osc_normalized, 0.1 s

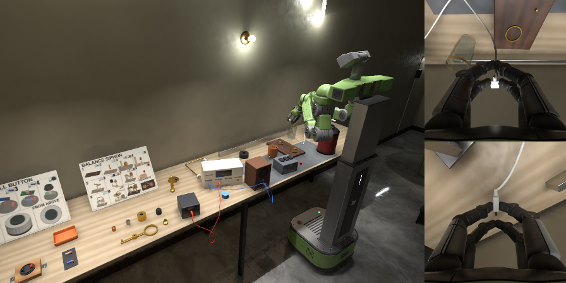R 613 -356 116, 5 -3 -100, 52 85 0, 3, tips 18 -8 146, 18 11 146, -18 5 145, -18 -5 145. L 495 7 231, 45 -1 -89, 0 100 -1, 0, tips 19 3 147, 18 -5 147, -18 -14 146, -18 13 146. Base. Camera -931 1633 1085, 77 -45 -45, -51 -86 -1

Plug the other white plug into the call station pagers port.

[-0.001, 0.015, 0.168, -0.024, -0.032, 0.041, 1.00, 0.000, 0.000, 0.000, 0.000, 0.000, 0.000, 0.000, 0.000, 0.000, 0.000, 0.000, 0.000, -0.007, 0.126, 0.024, -0.005, -0.024, -0.009, 1.00, 0.000, 0.000, 0.000, 0.000, 0.000, 0.000, 0.000, 0.000, 0.000, 0.000, 0.000, 0.000, 0.000, 0.000, 0.000]
